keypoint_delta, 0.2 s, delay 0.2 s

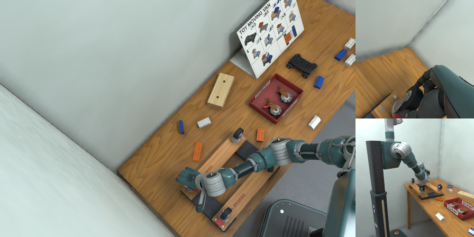R -143 1298 298, -11 99 9, -91 -14 40, 31, tips 16 15 124, 13 77 125, 6 45 63, -10 43 56, -22 42 51. Base. Camera 1413, -13 90 42, 99 14 0

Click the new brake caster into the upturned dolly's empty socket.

R500509500487498506515503493t502536490i506464489m500500500r500500500l500500500 B500500500
